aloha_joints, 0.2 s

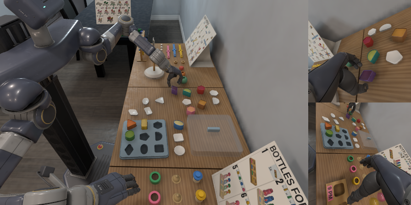R joints 85 80 -63 93 111 -93 -48, 400 -360 213, 0 0 -100, 50 86 0, 96, tips 15 -12 123, 21 106 124, 4 106 125, -13 107 122, -28 104 102. L joints 73 96 -106 107 52 -66 87, 476 389 81, -1 0 -100, -77 -64 1, 52, tips 15 -13 124, 24 -80 125, 7 -81 125, -10 -41 66, -21 -39 60. Torso joints 481. Camera 564 -514 759, -17 71 -68, 97 22 -2
[1.271, 1.678, -1.857, 1.864, 0.916, -1.152, 1.520, 0.54, 0.015, -0.013, 0.124, 0.024, -0.080, 0.125, 0.007, -0.081, 0.125, -0.010, -0.041, 0.066, -0.021, -0.039, 0.060, 1.479, 1.404, -1.108, 1.631, 1.931, -1.622, -0.831, 1.00, 0.015, -0.012, 0.123, 0.021, 0.106, 0.124, 0.004, 0.106, 0.125, -0.013, 0.107, 0.122, -0.028, 0.104, 0.102, 0.481]

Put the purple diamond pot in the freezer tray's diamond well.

[1.260, 1.625, -1.919, 1.834, 0.835, -1.114, 1.553, 0.54, 0.015, -0.013, 0.124, 0.024, -0.080, 0.125, 0.007, -0.080, 0.125, -0.010, -0.041, 0.065, -0.021, -0.039, 0.060, 1.479, 1.409, -1.104, 1.630, 1.935, -1.625, -0.829, 1.00, 0.015, -0.012, 0.123, 0.021, 0.106, 0.124, 0.004, 0.106, 0.125, -0.013, 0.107, 0.122, -0.028, 0.104, 0.102, 0.479]
